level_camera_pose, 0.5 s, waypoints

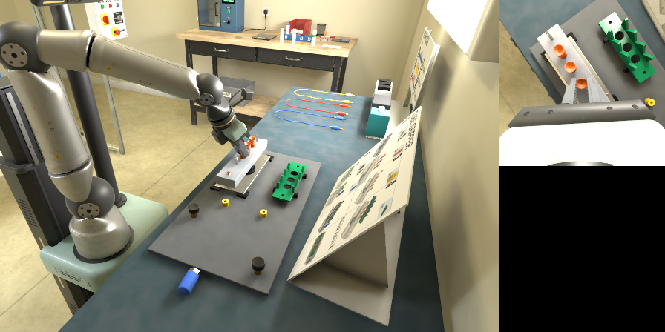R -10 433 759, 37 88 29, 61 0 -79, 18. Camera 529, 1 54 84, 100 -2 0
R497608440537588529561500421018

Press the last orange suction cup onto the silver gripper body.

R498608439537588529561500421035
